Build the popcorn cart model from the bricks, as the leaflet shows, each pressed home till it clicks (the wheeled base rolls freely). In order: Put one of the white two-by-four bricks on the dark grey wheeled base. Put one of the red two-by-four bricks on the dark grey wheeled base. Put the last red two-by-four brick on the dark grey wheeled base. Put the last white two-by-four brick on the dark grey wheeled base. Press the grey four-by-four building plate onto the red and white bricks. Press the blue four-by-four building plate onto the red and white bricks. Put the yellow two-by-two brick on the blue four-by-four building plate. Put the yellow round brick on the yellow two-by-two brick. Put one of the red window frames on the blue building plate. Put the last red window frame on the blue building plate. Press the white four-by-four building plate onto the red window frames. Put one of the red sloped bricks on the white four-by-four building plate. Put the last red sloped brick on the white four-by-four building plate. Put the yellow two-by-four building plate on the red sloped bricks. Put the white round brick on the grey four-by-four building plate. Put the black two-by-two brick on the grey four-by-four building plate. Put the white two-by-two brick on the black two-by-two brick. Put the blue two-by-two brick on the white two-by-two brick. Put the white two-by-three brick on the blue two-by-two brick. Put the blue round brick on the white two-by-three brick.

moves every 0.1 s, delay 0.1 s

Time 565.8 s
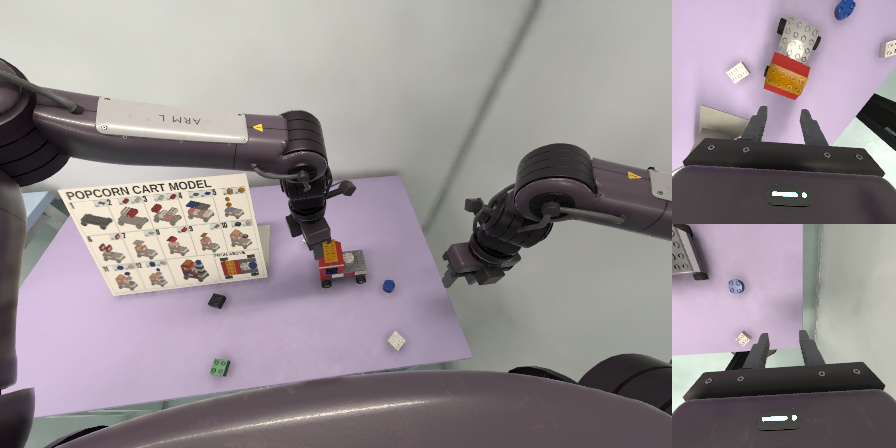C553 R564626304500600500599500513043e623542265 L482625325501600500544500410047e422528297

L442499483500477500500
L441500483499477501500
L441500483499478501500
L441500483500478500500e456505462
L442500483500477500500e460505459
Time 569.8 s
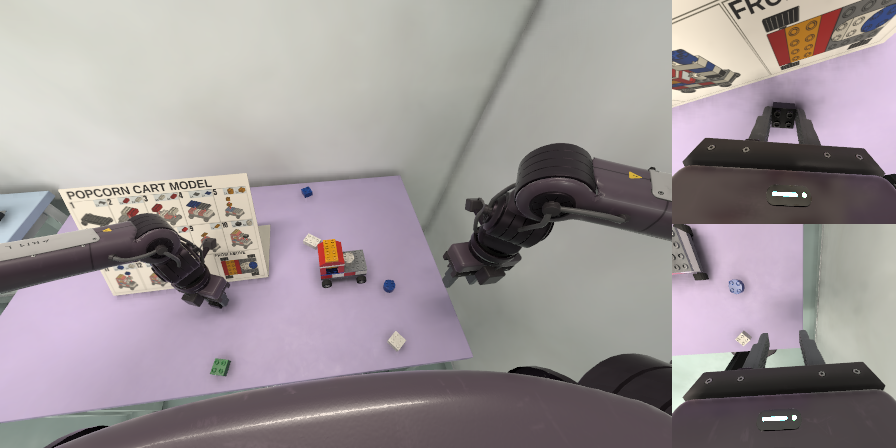C553 R564626305500600500599500513043e624543265 L419665308500600500597500476031e376554264

hold
hold
L501488499
L503474499500501500500
L512462501500504500500
L524456503500508500500
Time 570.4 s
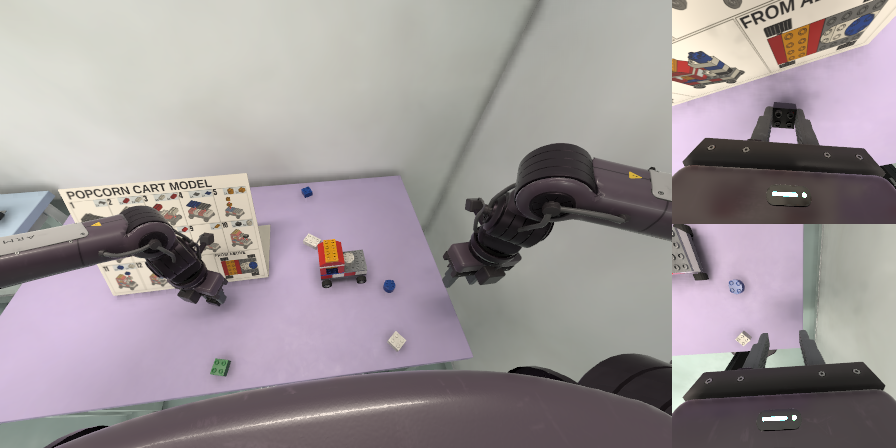C553 R564626305500600500599500513043e624543265 L420657308501600500597499475031e375552263

L538460505500513501500e513482523
L548468507500516501500e523483535
L552472508499518500500e527485537
L553474508499518499500e532481536
L552474507500517500500e537476535
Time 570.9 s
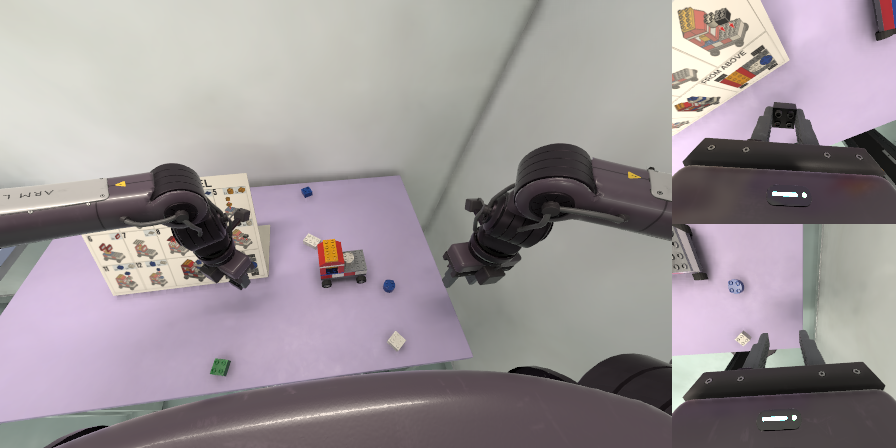C553 R564626305500600500599500513043e623542265 L443638312500600500586500449031e383543275

L550476507500517500500e539478531
L545478506500515499500e537476523
L537482505500513499500e534479517
L529485504500510500500e525485512
L522488503500508499500
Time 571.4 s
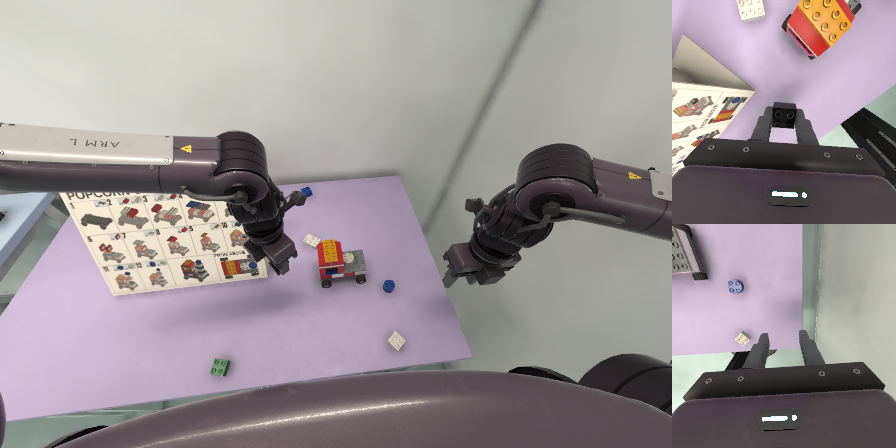C553 R564626304500600500599500513043e623543265 L467627316500600500568500427031e402530289

L514492501500506499500
L508495501
L504497500500501500500
hold
hold
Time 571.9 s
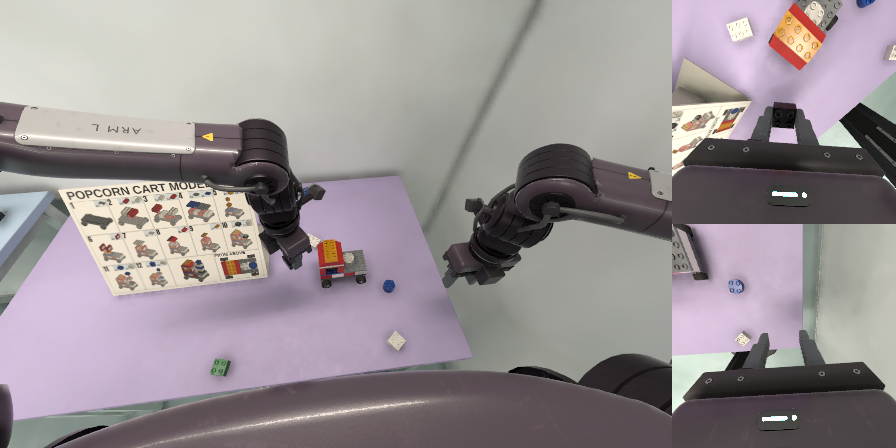C553 R564626304500600500599500513043e623542265 L474624317500600499563499422031e409528292

hold
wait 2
L498500498
hold
L498500499
hold
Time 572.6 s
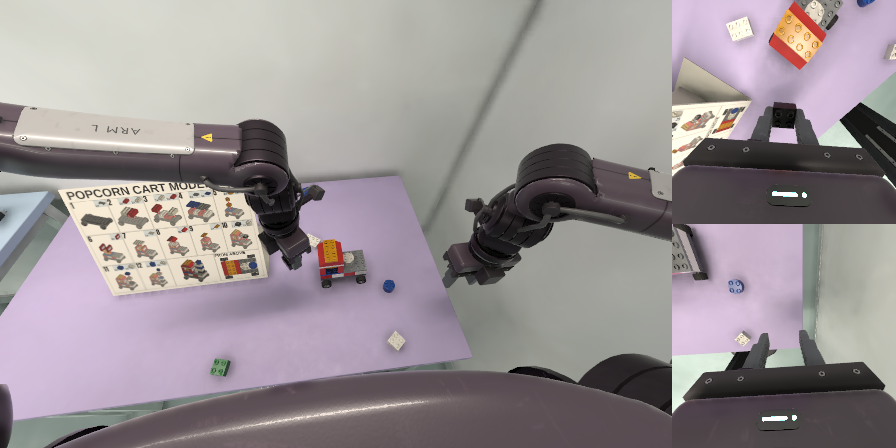C553 R564626305500600500599500513043e623543265 L473624317500600499563499422031e409528292

hold
B500500499
B501502493
B504504481
B507507466
B510510453
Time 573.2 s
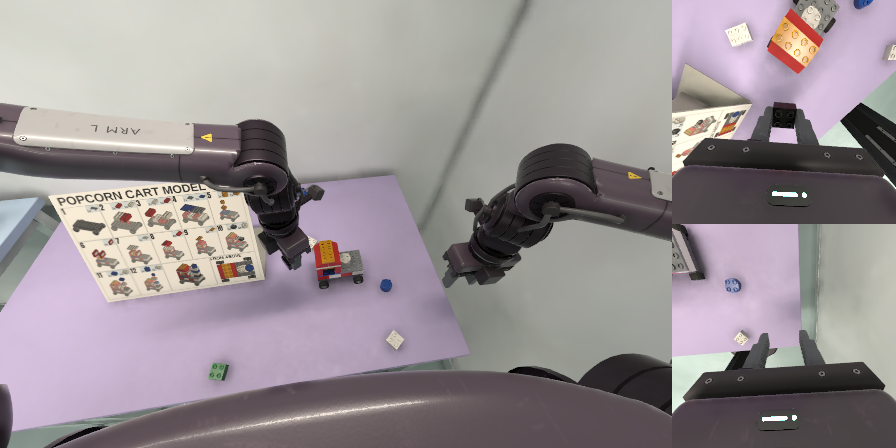C553 R564626305500600500599500513043e623543267 L473624317500600500563499422031e408528291

B512512443
B513513435
B514514430
B515514427
B515514428
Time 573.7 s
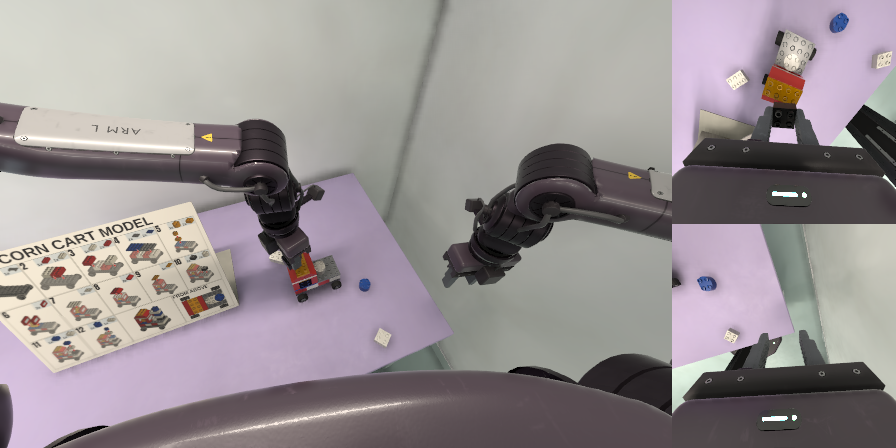C553 R564626305500600500599500513043e623543268 L473624317500600499563499422031e408528289

B514513431
B513512438
B511511447
B509509457
B506506470
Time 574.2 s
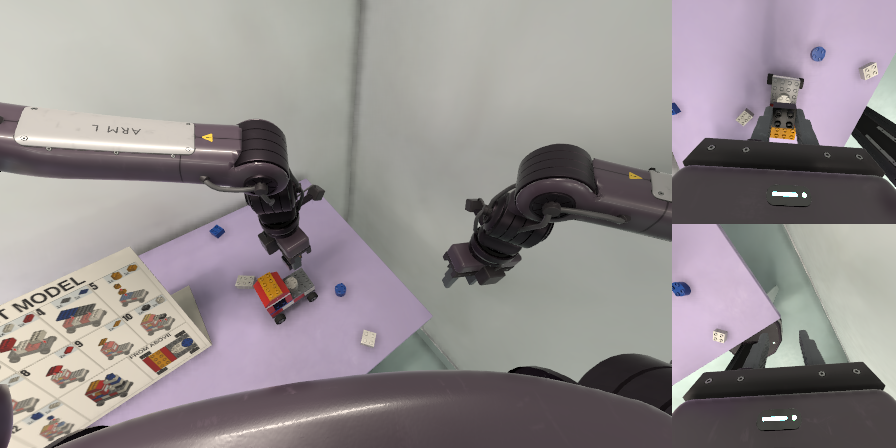C554 R564626304500600500599500513043e623543266 L473624317500600499563499422031e408528290

B503503484
hold
hold
hold
hold
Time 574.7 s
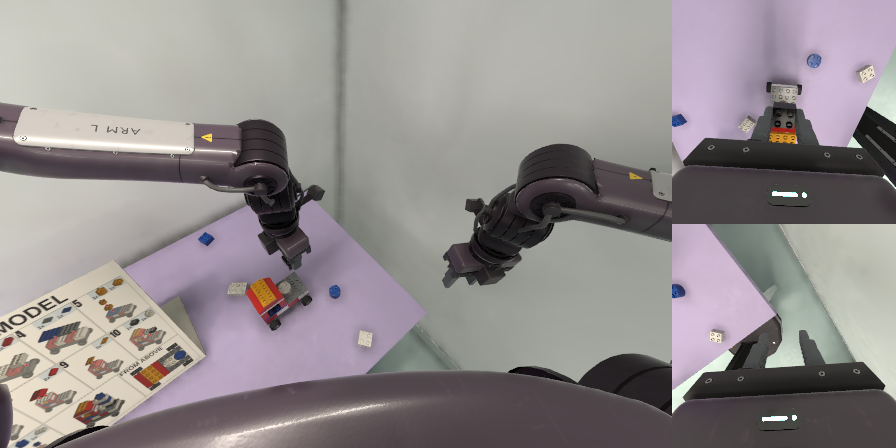C553 R564626304500600500599500513043e623543265 L473624317500600499563499422031e409528292

hold
R496488500 L500508499
R490480503500502500505 L501516498
R475492509500505500500 L500515498
R460510511500507500500e469471548 L499510499
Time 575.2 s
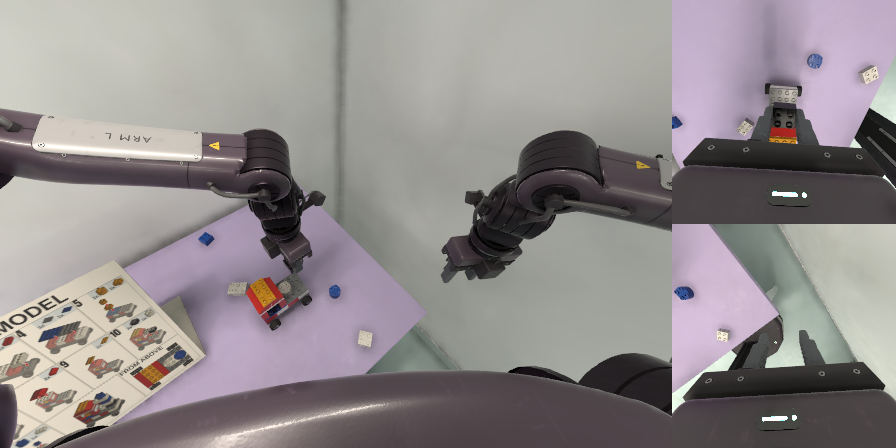C553 R561622306500600501599500510043e622540267 L473628317500600499563499422031e409530293

R452523502500509500500e462479553
R450530489500510500500 L499501499
R452532476500510501500
R456530468501510501500
R459529464501509501500
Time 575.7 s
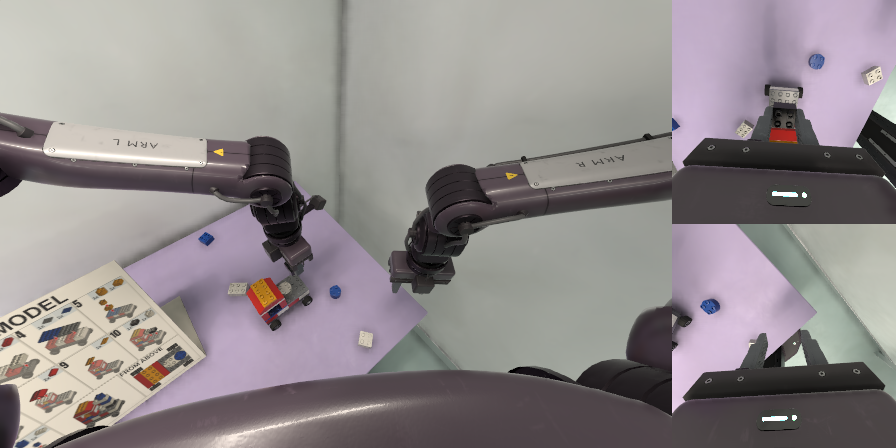C554 R536636302501600500600499493048e603533293 L474630316500600499563499422031e410531293

R460528464500509501500e448518536
R465526468500508500500
R471524473500506500500
R481522481500504501500
R490520489500503501500
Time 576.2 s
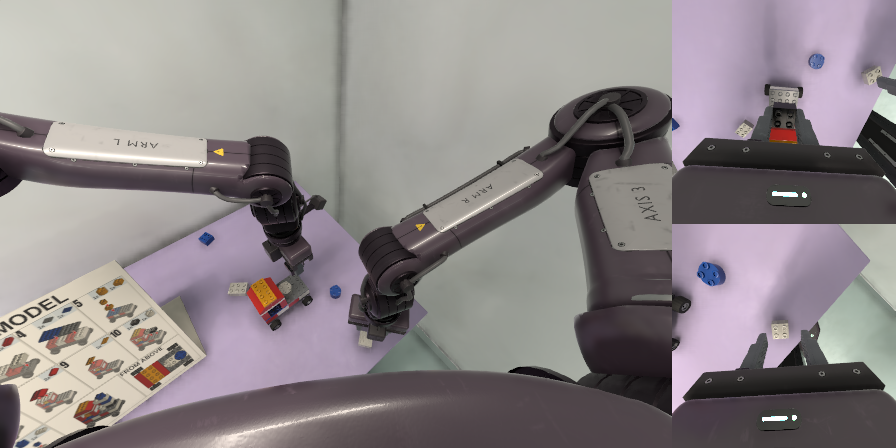C553 R518651285501600500598499479048e577543311 L474630316500600499563499422031e410531293

R496516495
R500511498
R501505499
hold
hold
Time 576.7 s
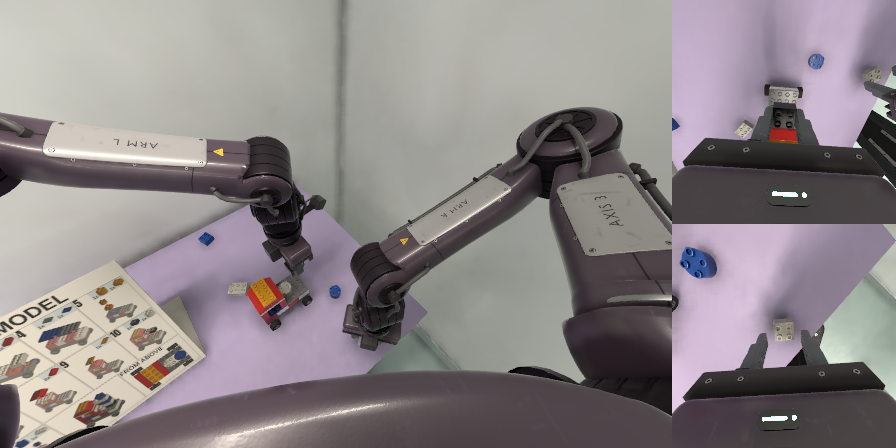C553 R516657284500600500597500477048e572550313 L474630316500600499563499422031e410531293

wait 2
L501499500
hold
R501500500 L501500499
hold
R500499499
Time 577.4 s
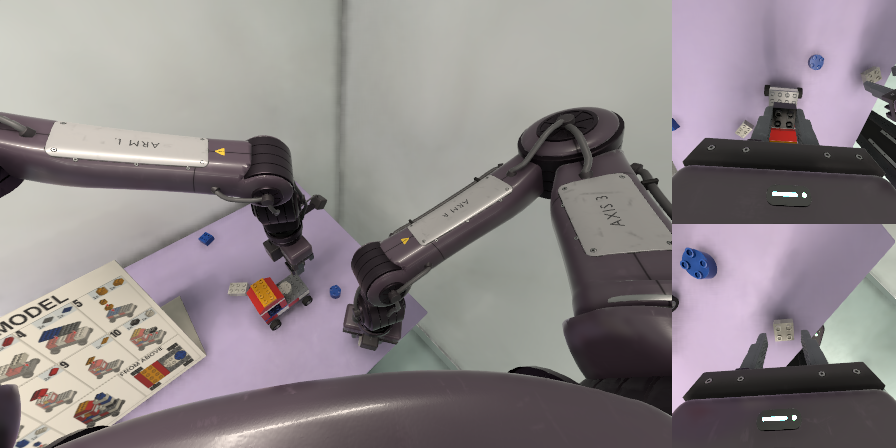C553 R516657284500600500597500477048e572550313 L474630317500600499563499422031e410531294

L500499499
L500504498
L499514498501499500500
L498524498
L499528498
L499527498500500500500
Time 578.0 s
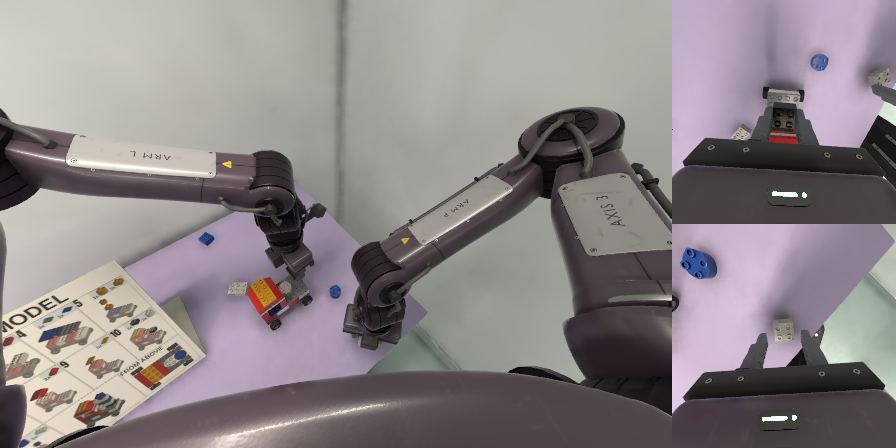C553 R516657284500600500597500477048e572550313 L474638316500600500564500423031e411535295

L499522498
L499516498
L499510498
L499505498
L499502499
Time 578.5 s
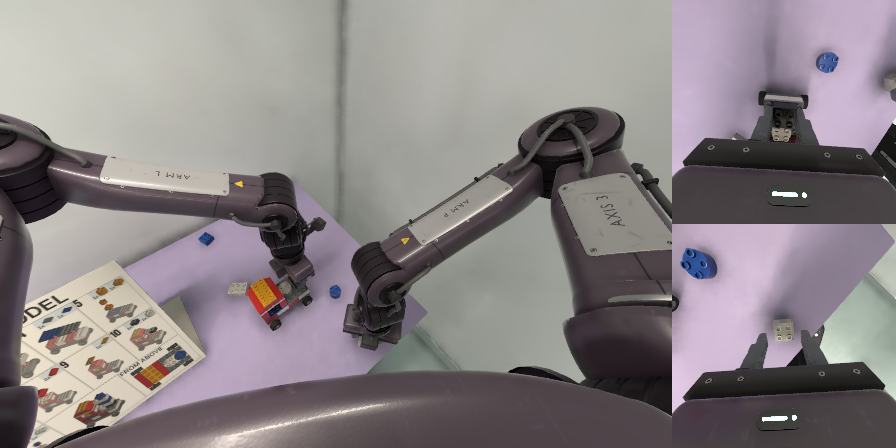C553 R516657284500600500597500477048e572550313 L473648316500600500564500423031e412541296

hold
hold
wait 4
L500501498
L499502498
L498503497
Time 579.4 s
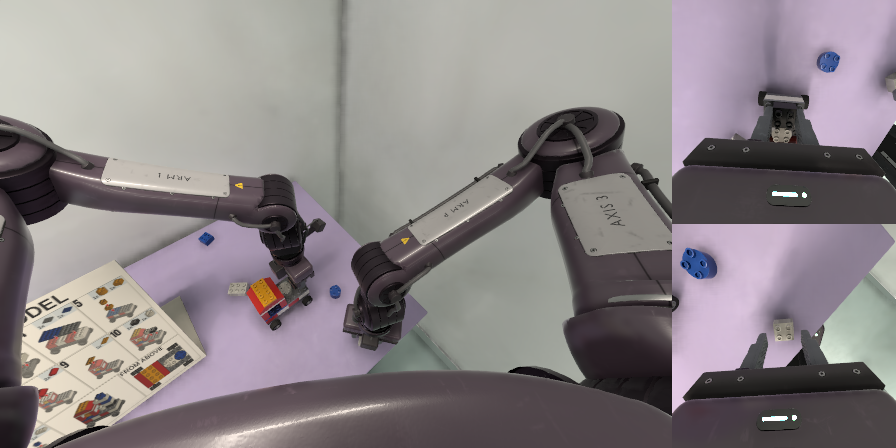C553 R516657284500600500597500477048e572550313 L473648316500600500564500423031e412542296

L498503498
L499504498
L499504499
L499507499
L499508499
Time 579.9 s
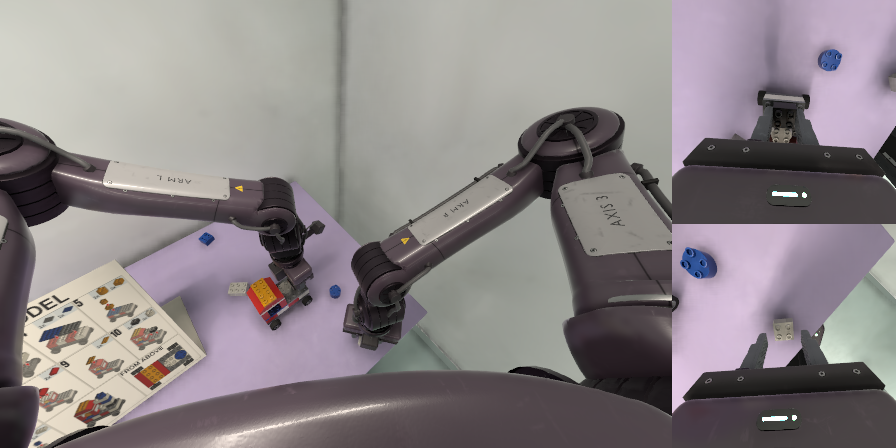C553 R516657284500600500597500477048e572550314 L473650316500600500564500423031e412543297

L499509498
hold
hold
hold
hold
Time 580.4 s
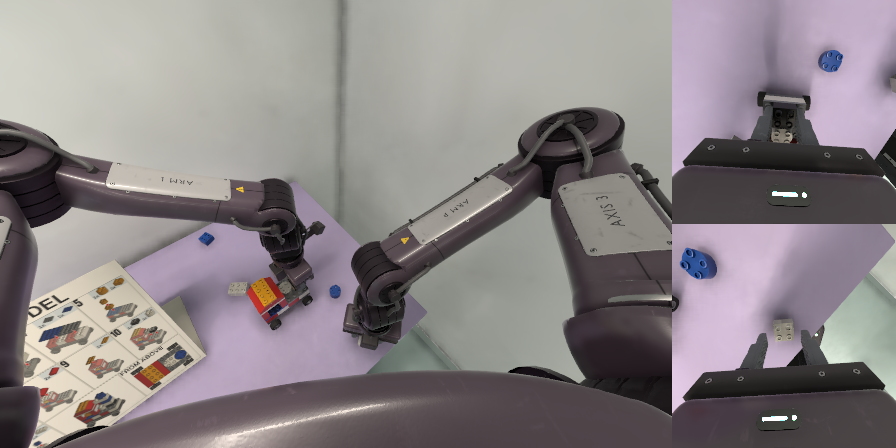C553 R516657284500600500597500477048e572550313 L473651316500600500563500423031e412543297

hold
hold
hold
hold
R500508499 L499502498
R500516499 L499500498500500500512
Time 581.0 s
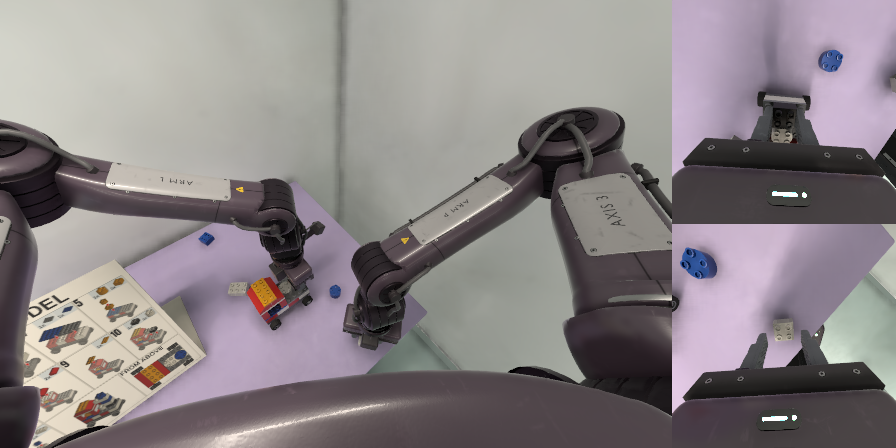C553 R516657284500600500597500477048e572550313 L473651316500600500563500423031e412543297

R500518499
R500515499
R500508499
R500502499
hold
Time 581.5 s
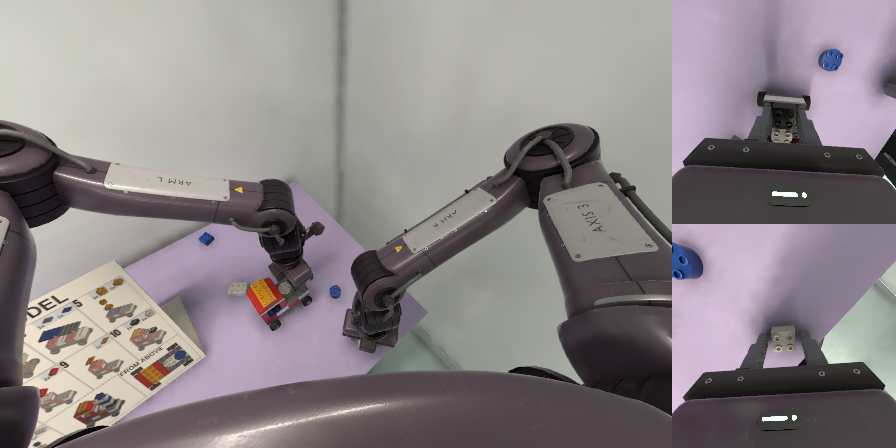C553 R516665284500600500597500477048e571555313 L472651315500600500563500423043e412543296

R500500499501500500470
Re497497501
hold
hold
R500499499
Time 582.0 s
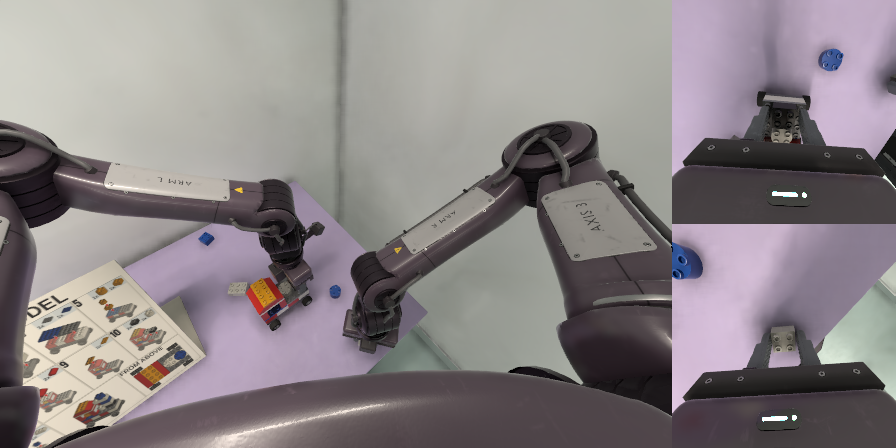C553 R516665284500600500597500477031e570554314 L473651315500600500563500423043e412543296

hold
hold
hold
R499487499 L499486499e501491499
R497474501500501500500 L497473501500499500505e497483496
R489462507500505500500 L487467506500498500500e489481491
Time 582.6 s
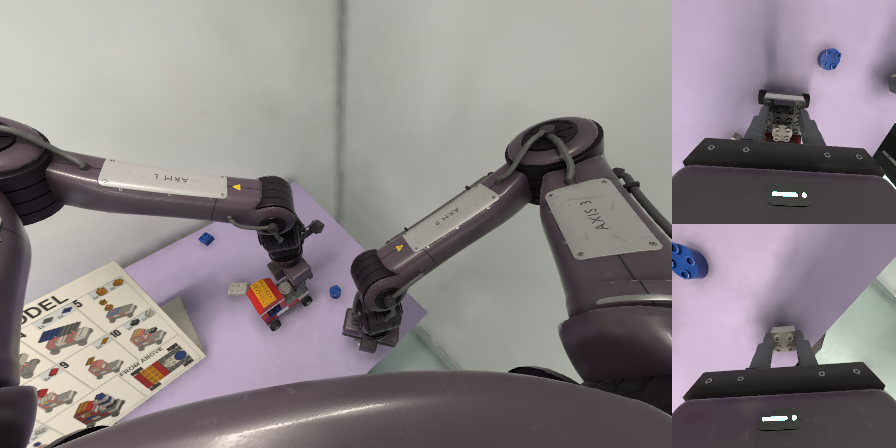C554 R516661284500600500597500477030e570553313 L472647315500600500564500423043e411542296

R479456514500509500500 L475470512500497500500e480483486
R467459522500513499500 L461483521500495500500e476490484
R459467528500517499500 L449500526500493500500e476500485
R455471531500519499500 L445509530500493500500
R455472531500520500500e469482500 L445511530500493500500
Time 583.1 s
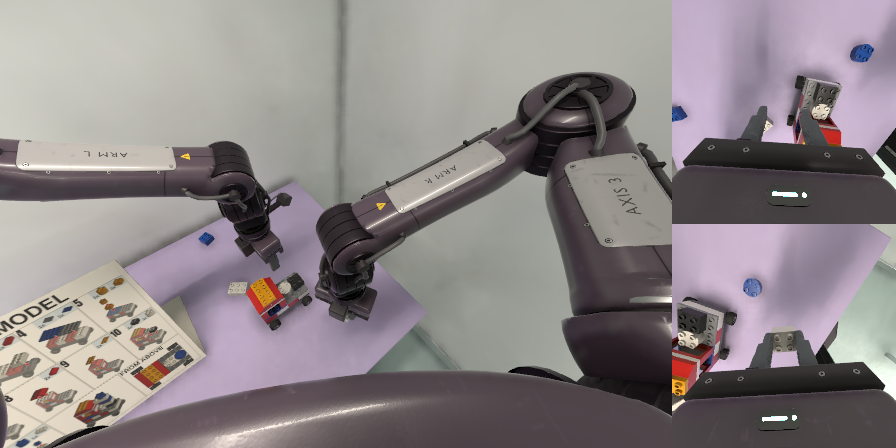C553 R500641295500600500589500455030e565541314 L453638326500600500570500429048e400535289

R456473530500519501500e467478497 L446511529500493500500
R458474529501518501500e467483496 L446510528500493501500
R463478526501516500500e470490496 L446509528501492501500e493514498
R469484522500514500500e472488494 L448510529501492500500e496517500
R478495516500510501500e478492495 L447511529500493500500
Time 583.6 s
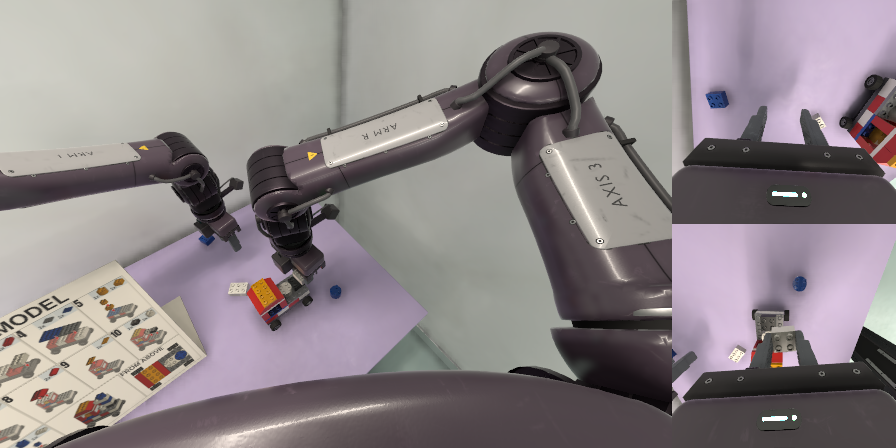C553 R478627311501600500569500428030e548532313 L423645342500600500580499440048e393539284

R487505510501506501500 L449510528501494501500e508517509
R496510504 L456509525501494501500e509522510
R500509500 L463510520501494501500
R501504498500500500500 L474513513
R502501498 L485515507500498500500
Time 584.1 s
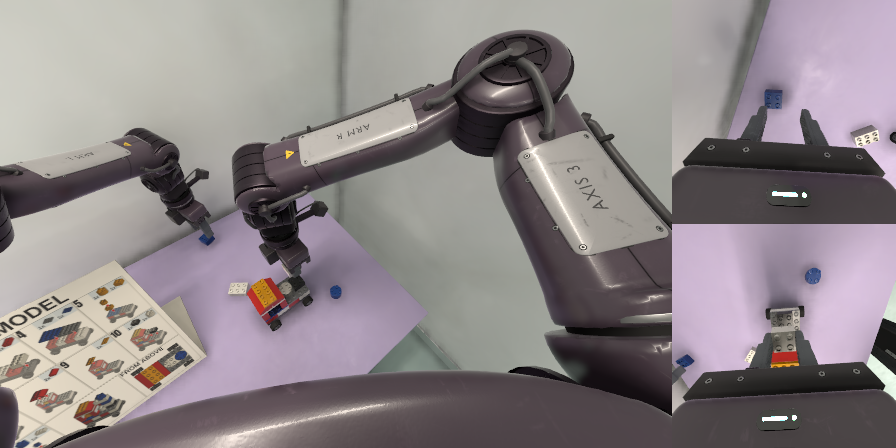C554 R473630315500600501564500423030e541531311 L398651356500600500586500449048e396549287

L494514502500499500500
L500510501
R501499499
L502500498
hold
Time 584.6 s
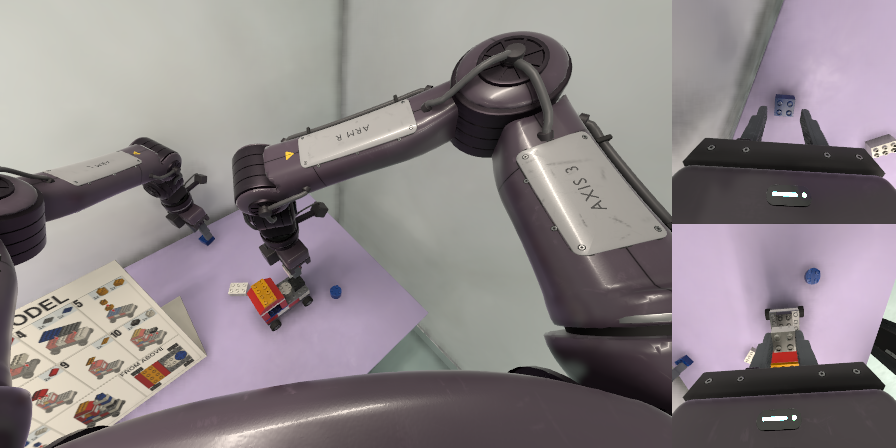C554 R473630315500600500563500423030e541531311 L396657358500600500587500450048e400554290

hold
L501499499
hold
R502499499
R503499499
hold
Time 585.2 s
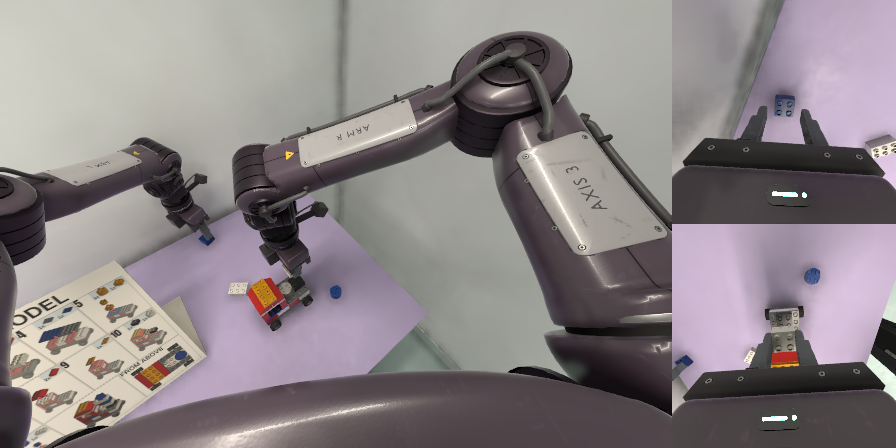C554 R473630315501600500563500423030e541531312 L396657358500600500587500450048e400554290

R501500499
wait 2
R501511499
R501522498
R501525499
R501522500
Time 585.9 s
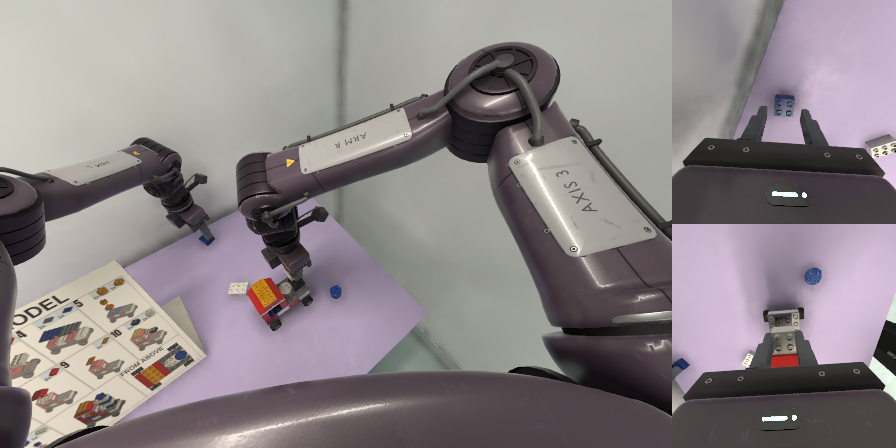C554 R473635315501600500564500423030e540534312 L396657358500600500587500450048e400554290

R502516499
R501510498
R501504499
R501501499
hold
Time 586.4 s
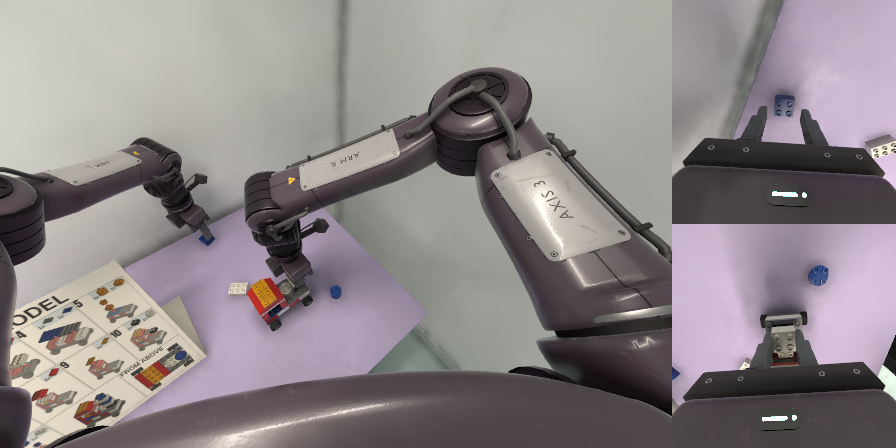C554 R473643315501600500563500423030e539539313 L396657358500600500587500450048e400554290

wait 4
R501500499
R501502499
R501503499
R501503499
R502503499
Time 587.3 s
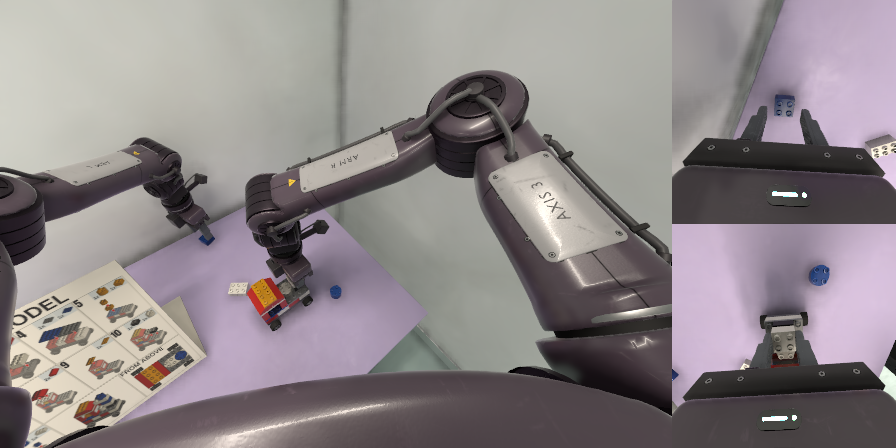C554 R473645315500600500563500423030e538540313 L396657358500600500587500450048e400554290

R502504499
R502506499
R502507499
R502506499
hold
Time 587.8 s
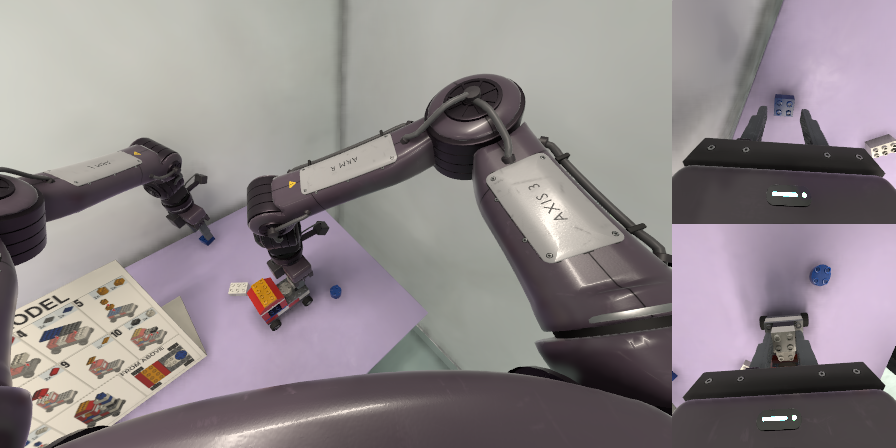C553 R473646315500600500563500423030e538541313 L396657358500600500587500450048e400554290

hold
R502502499 L501508499
R502500499500500500512 L500516499
L500517498
R501500499 L500513498
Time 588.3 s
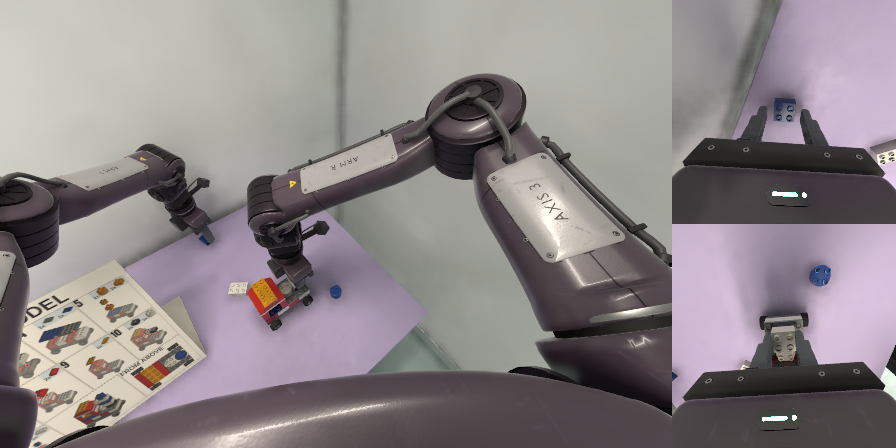C554 R473646315500600500563500423030e538541313 L396662358500600500587500450048e401557291

L501507498
hold
hold
L501499498500499500470
hold
hold
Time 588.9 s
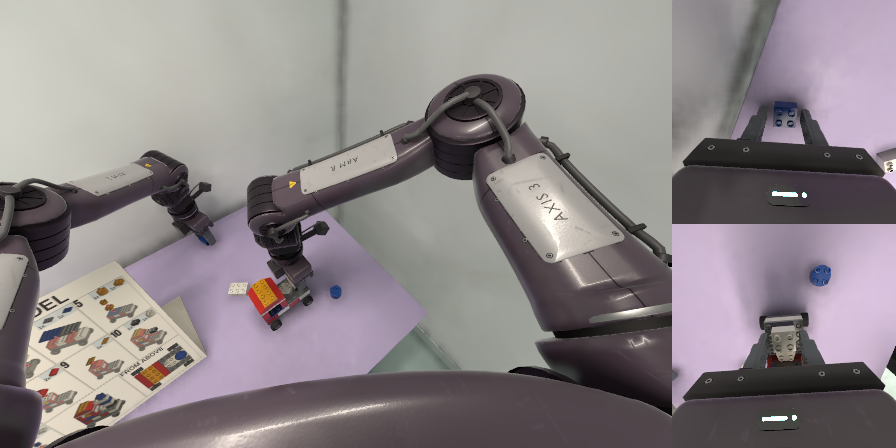C554 R473646315500600500563500423042e538541313 L395665358500600500587500450048e403559291

R501499499
hold
L501498498
hold
hold
hold
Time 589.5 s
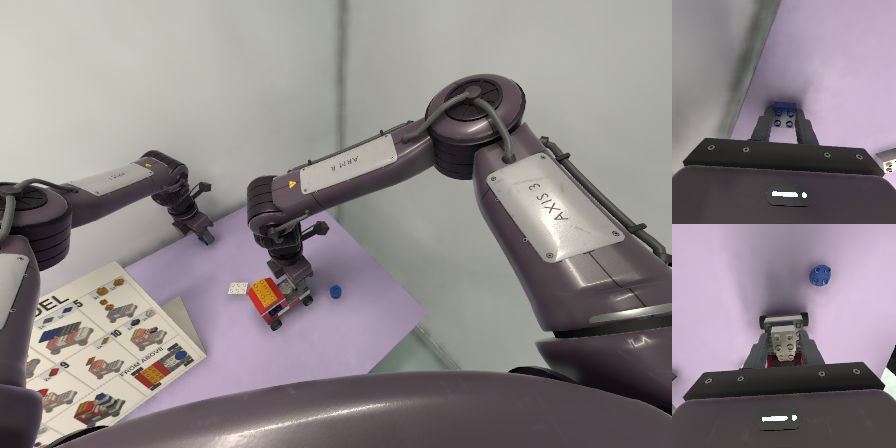C554 R473646315500600500563500423042e538541313 L396665358500600500587500451031e403559291

hold
hold
L502498498
hold
L502498498
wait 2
R505487499 L502486498
R511474500e512481499 L505472496500501501500
R529469502 L516460490500502500500
R548470504 L530457482500504500500
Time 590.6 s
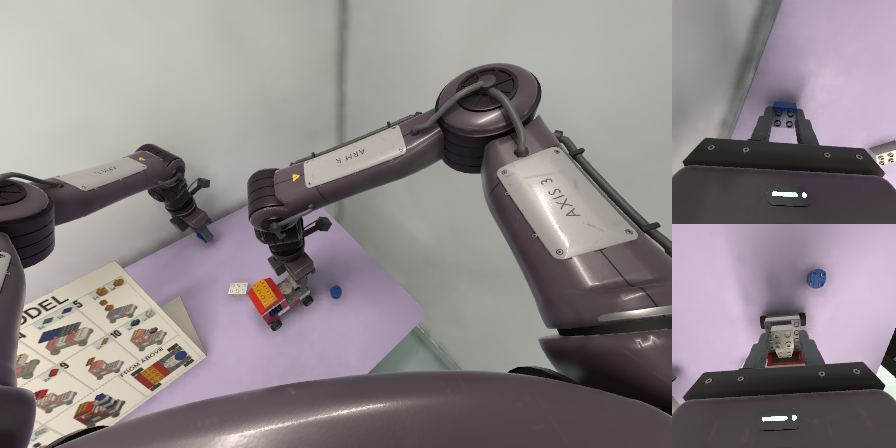C554 R475640315500600500563500423042e541537312 L397659357500600500587500450031e400555289

R559474506 L542463475500506500500
R563478506 L551474471499507500500
R562481506e558485486 L554480470499507500500
R560482506e555487481 L553482469499507500500
R554483505e550492479 L553482469499507499500
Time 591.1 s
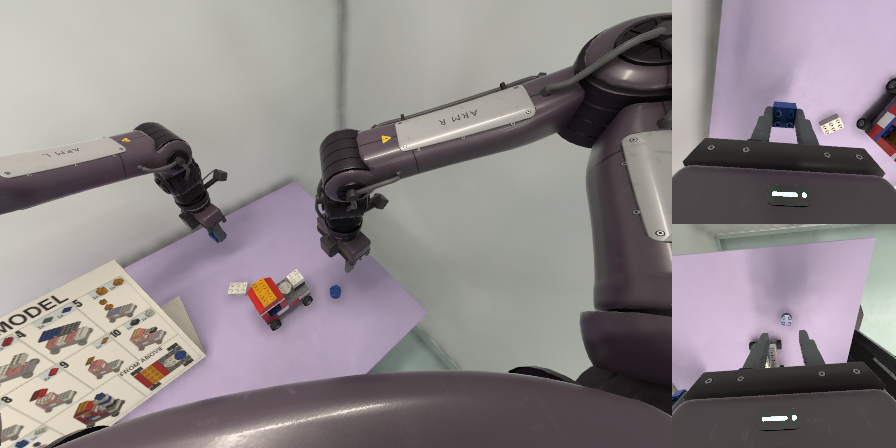C554 R505627318500600501563501423042e572527309 L419642345500600500581501441031e391543282

R547488504499500500500e541496479 L554481469500507499500e508489505
R535498503 L554481470500507500500
R522507501 L554481470499507500500e518485512
R510511501 L553482470499507499500e522482513
R503509500 L551483471499507499500e525484514
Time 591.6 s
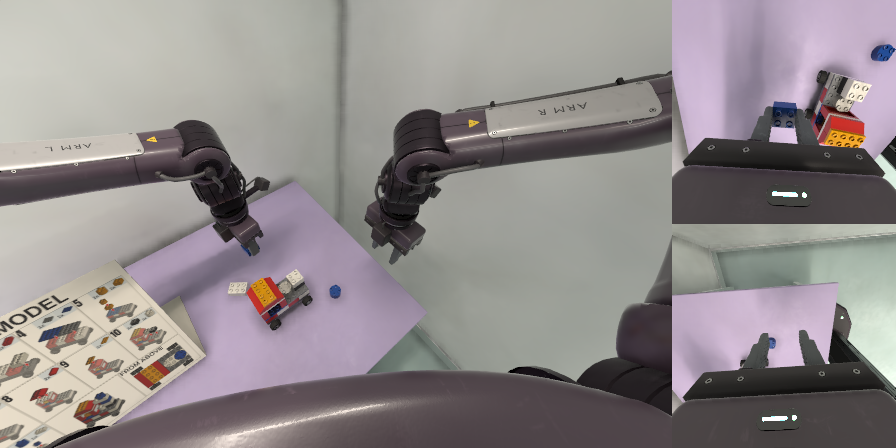C553 R527624321499600500563500423042e592525300 L448632329500600500572500431031e394536285

R500505499 L546485473499507500500e527481513
L539489477500506500500e526484511
L528499482e520496510
L518508489500502499500e511504508
L508511495
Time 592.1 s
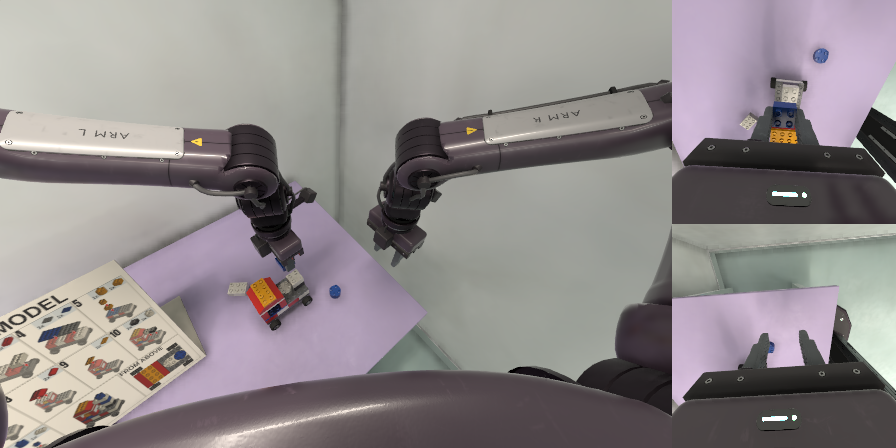C553 R527626321500600500563500423042e591527300 L470626316500600500564500423031e407528291

L501509498
L499505499
hold
hold
L500499499
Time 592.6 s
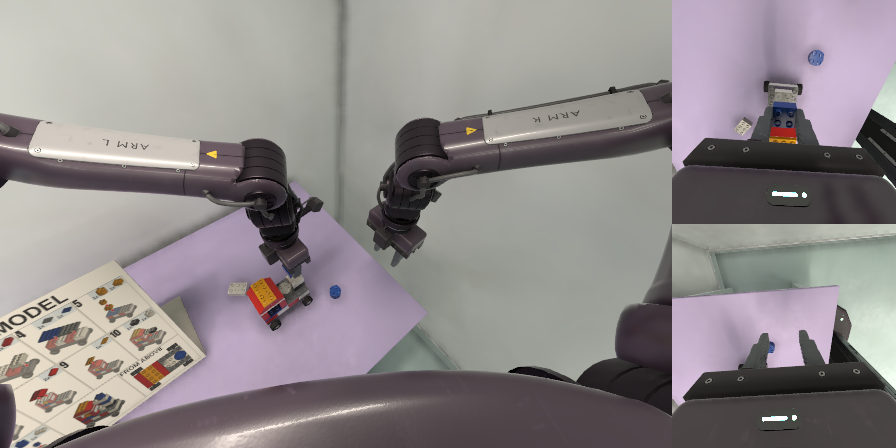C554 R527626321500600500563500423042e592527300 L473630315500600500563499423031e409530292

hold
hold
R498499499 L499500500
L498500500
hold
hold
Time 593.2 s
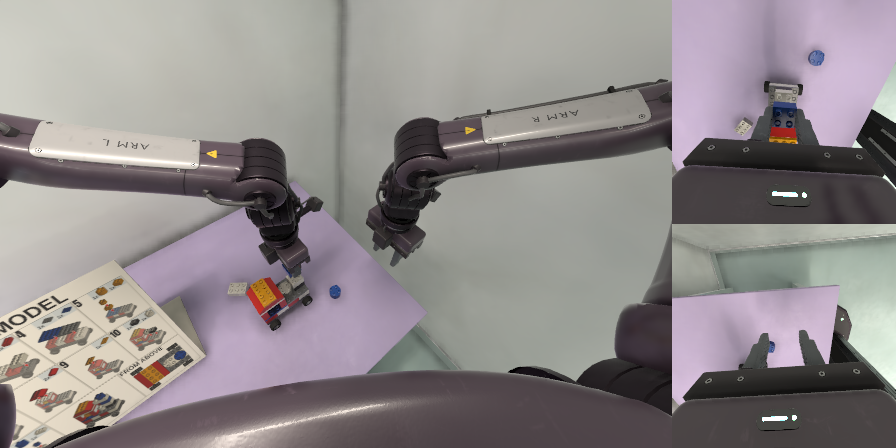C553 R527626321500600500563500423042e591527300 L472630315500600500563499423031e409530292

hold
L500507499
L499515500
R499500499 L499517500
L499514500
